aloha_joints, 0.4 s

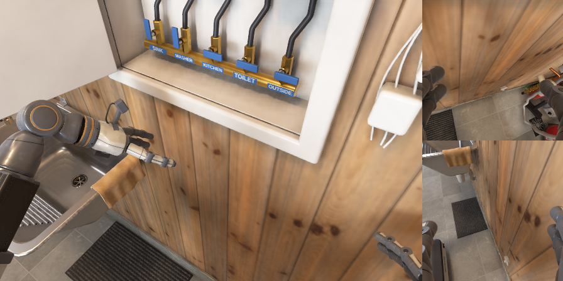R joints 30 106 206 61 -106 6, 646 -274 1085, 29 80 -53, 95 -32 4, 126, tips 0 -75 146, 12 74 147, -12 74 147. L joints 15 114 98 36 -79 65, 663 186 1098, 63 -42 -65, -35 -90 24, 110, tips 0 64 146, 12 -63 147, -12 -63 147. Torso joints 535. Camera 354 -192 1588, 58 41 -70, 56 -83 -3
[0.256, 1.993, 0.098, 0.621, -1.371, 1.128, 0.87, 0.000, 0.064, 0.146, 0.012, -0.063, 0.147, -0.012, -0.063, 0.147, 0.518, 1.846, 0.206, 1.061, -1.854, 0.100, 1.00, 0.000, -0.075, 0.146, 0.012, 0.074, 0.147, -0.012, 0.074, 0.147, 0.535]

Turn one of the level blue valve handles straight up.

[0.129, 2.096, 0.094, 0.363, -1.192, 0.802, 0.68, 0.000, 0.054, 0.146, 0.012, -0.046, 0.147, -0.012, -0.046, 0.147, 0.518, 1.846, 0.207, 1.061, -1.855, 0.100, 1.00, 0.000, -0.075, 0.146, 0.012, 0.074, 0.147, -0.012, 0.074, 0.147, 0.535]
